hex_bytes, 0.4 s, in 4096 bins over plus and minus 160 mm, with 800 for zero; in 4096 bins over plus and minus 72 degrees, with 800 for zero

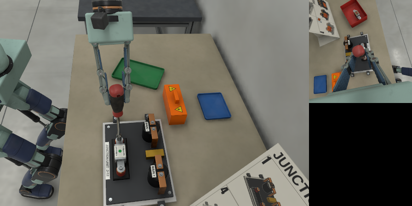R -52 429 373, 12 84 -53, -97 0 -22, 32. Camera 674, 7 77 63, 100 -9 0

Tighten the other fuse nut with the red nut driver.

80A7F17F77998008A0FF1
